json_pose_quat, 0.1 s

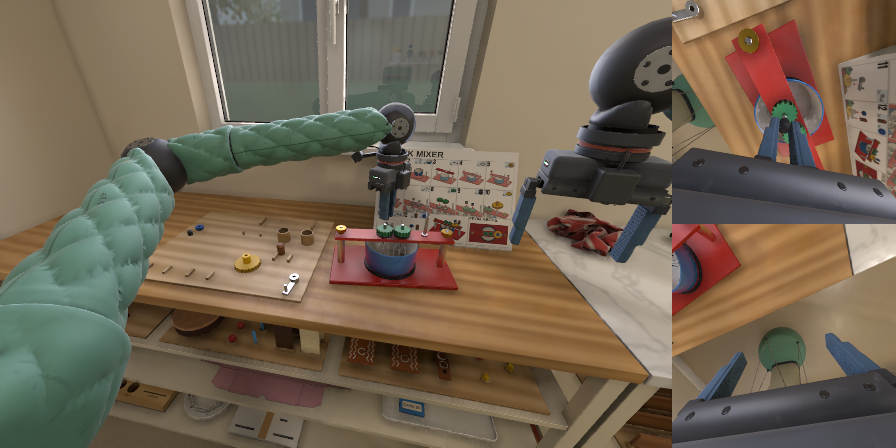R 556 -148 261, 0 0 -100, 0 -100 0, 110. L 747 138 169, 0 0 -100, 94 -34 0, 15. Base. Camera 147 33 461, 82 33 -48, 37 -93 0
{"right": {"position": [0.556, -0.148, 0.261], "rotation": [0.000, 1.000, 0.000, -0.001], "gripper": 0.110}, "left": {"position": [0.747, 0.138, 0.169], "rotation": [0.002, 0.820, 0.573, 0.000], "gripper": 0.015}, "base": [0.000, 0.000, 0.000]}

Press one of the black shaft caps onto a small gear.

{"right": {"rotation": [0.001, 1.000, 0.000, -0.001]}, "left": {"position": [0.748, 0.138, 0.158], "rotation": [0.001, 0.820, 0.573, -0.001], "gripper": 0.009}}
